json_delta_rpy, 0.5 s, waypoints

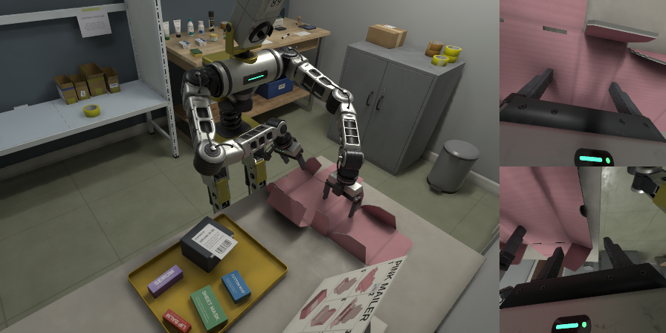R 324 38 931, 16 45 -88, -98 -5 -21, 75. L 546 43 875, 0 0 -100, 100 -1 0, 106. Base. Camera 927 -754 1684, -58 53 -62, 65 76 4

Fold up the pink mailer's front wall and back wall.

{"right": {"position": {"x": 15.7, "y": 4.7, "z": -39.0}, "rotation": {"roll": 0.3, "pitch": -4.7, "yaw": 0.0}, "grip": 0.64}, "left": {"position": {"x": -0.6, "y": -0.3, "z": -8.8}, "rotation": {"roll": -0.1, "pitch": 0.0, "yaw": 0.0}}, "base": {"forward": 0.0, "left": 0.1, "turn_left": 0.0}}
